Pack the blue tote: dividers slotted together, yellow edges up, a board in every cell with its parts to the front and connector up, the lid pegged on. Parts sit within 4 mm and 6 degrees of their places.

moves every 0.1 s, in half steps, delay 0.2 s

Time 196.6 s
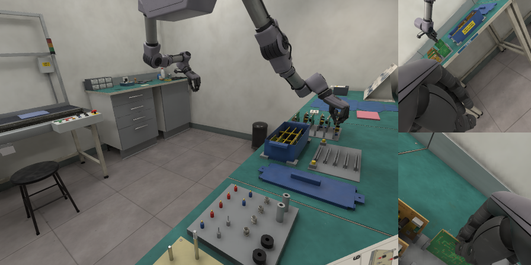C521 R665584483505600497582495443000t515541623i521552626m505551624r489540561l473538555e578496472 L488557614510599497431509572008t515465624i521442625m505442625r489460566l473462559e431499567

R499468499
R499466499
R500460500i498478489r500501499l500501498
R500452500
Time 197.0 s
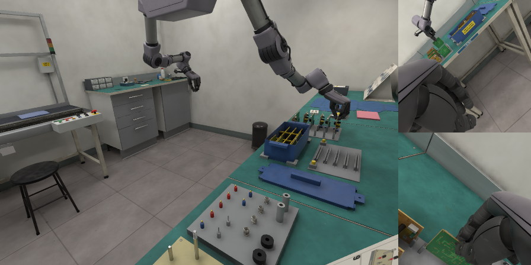C521 R665579483505600497582495443000t514541623i521552626m505551624r488541557l473538553e575498467 L488557614510599497431509572008t515465624i521442625m505442625r489460566l473462559e431499567

R500446500
R497446500500498500500t506533482r500501499l500501499
R494454497499494501500
R487470490499484501500
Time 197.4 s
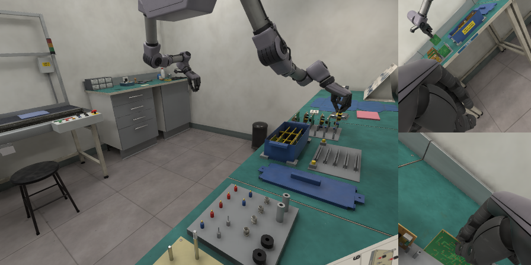C521 R665569483505600497582495443000t514541624i521552626m505551624r488542556l472539551e573500461 L488557614510599497431509572008t515465624i521442625m505442625r489460566l473462559e431499567

R477486484500472500500
R467498480501466501500
R467502480500464500500
R470500482500464500500
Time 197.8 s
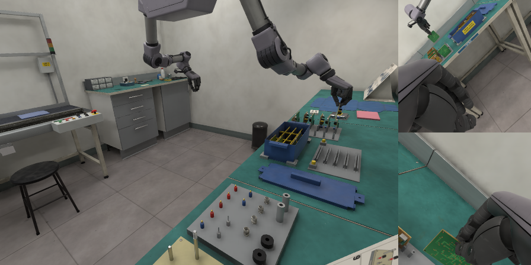C521 R663562481505600497588494452000t514541624i521552626m505551624r488543555l472540551e569502452 L489557614510599497431509572008t515465624i521442625m505442625r489460566l473462559e431499567

R470502482501464499500
R470500482501464499500
R470500479501464501500
R471498481501464501500
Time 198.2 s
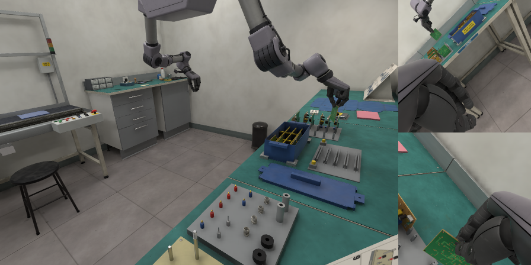C521 R656563477506600499597494476000t514541624i521552626m505551624r488543555l472540551e562503438 L488557614510599497431509572008t515465624i521442625m505442625r489460566l473462559e431499567

R470498482500464500500
R468500481500464500500
R468500481503464500500
R470498482503464500500
